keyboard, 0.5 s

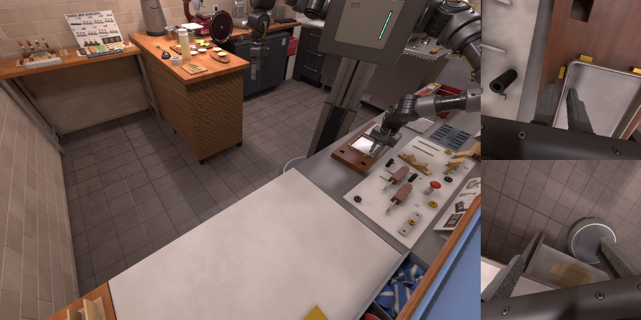R 78 394 1006, 0 100 0, 23 0 97, 110. L 667 670 728, 0 100 1, -65 0 76, 18. Base. Camera 1580, 0 71 70, 100 0 0

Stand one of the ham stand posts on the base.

L> d3 r35 s11 k1 q13 j1 z28
